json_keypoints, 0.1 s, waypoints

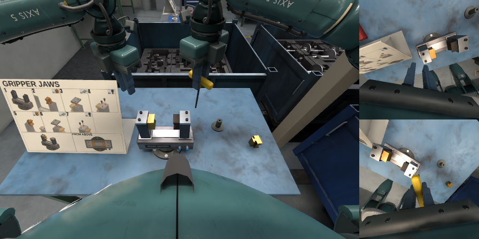R 436 -59 325, 0 0 -100, 67 -74 0, 16. L 445 147 301, -1 0 -100, -55 -84 1, 18. Base. Head -1 51. Camera 106 0 569, 63 -1 -77, -1 -100 0
{"right": {"points": [435.6, -58.4, 445.5, 424.0, -45.2, 325.4, 448.3, -71.9, 325.6]}, "left": {"points": [445.9, 147.7, 421.4, 434.7, 131.4, 301.5, 455.7, 163.4, 301.3]}, "base": [0.0, 0.0, 0.000], "head": [-0.011, 0.884]}

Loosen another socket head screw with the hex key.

{"right": {"points": [428.5, -119.5, 444.7, 422.8, -111.4, 324.6, 434.3, -127.8, 324.7]}, "left": {"points": [445.6, 91.1, 403.2, 433.1, 76.2, 283.3, 457.9, 105.4, 283.2]}, "base": [0.3, 0.3, 0.000], "head": [-0.011, 0.871]}
